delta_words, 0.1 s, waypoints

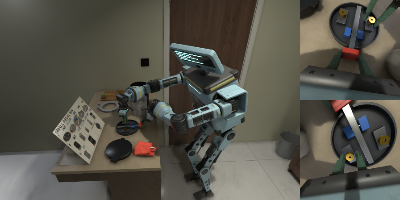R -237 845 1155, 0 100 0, -20 0 -98, 31. L -96 855 1118, -58 82 -4, -8 0 100, 49. Base. Camera 1773, -2 50 87, 100 5 0

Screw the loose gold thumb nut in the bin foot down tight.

R up 1 ccw 29 L away 1 close 10 B500500500
